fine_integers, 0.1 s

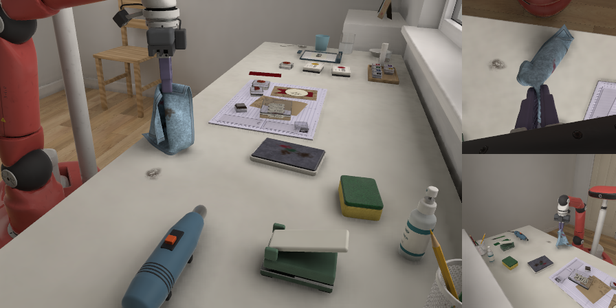R 298 313 893, 2 3 -100, -91 42 0, 6. Camera 1025 84 1134, -78 42 -47, 45 89 3
29848,31335,89314,-16784,26206,223,611

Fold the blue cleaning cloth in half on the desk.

31122,31941,87841,-16917,26407,69,655
